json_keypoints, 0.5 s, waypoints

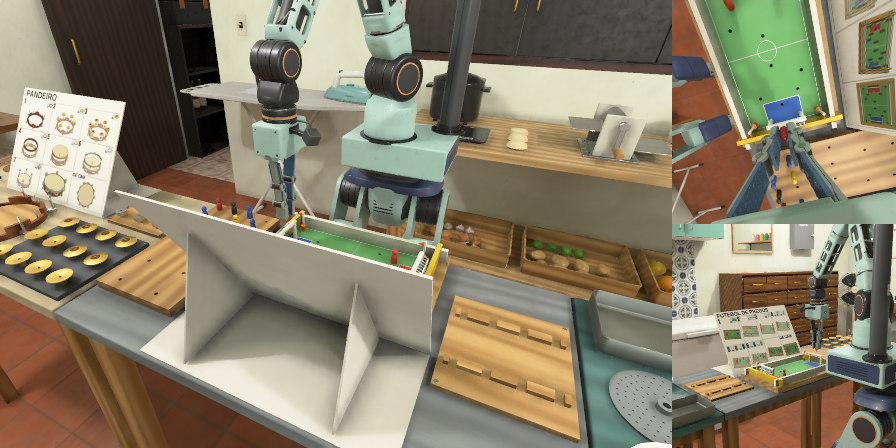R 383 -105 936, 0 0 -100, 100 -1 0, 13. Base. Camera 960 274 1296, -79 -36 -50, -42 91 1
{"arm": {"points": [382.5, -104.4, 1056.1, 366.7, -104.4, 936.0, 399.4, -104.7, 936.2]}, "base": [0.0, 0.0, 0.000]}

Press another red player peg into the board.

{"arm": {"points": [390.9, 49.0, 1046.7, 381.2, 49.7, 926.7, 401.2, 49.5, 926.8]}, "base": [-0.1, 0.2, 0.000]}
